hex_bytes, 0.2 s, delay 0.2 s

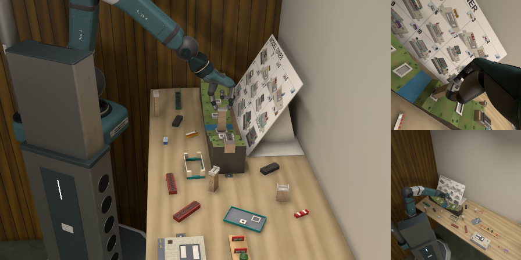R 96 736 1303, 3 99 -11, 100 -3 5, 16, tips 15 25 124, 15 67 125, 6 45 63. Base. Camera 867, 0 54 84, 100 -1 0

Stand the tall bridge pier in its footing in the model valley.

801800835800800800FDB800800800800800800800800800800800800
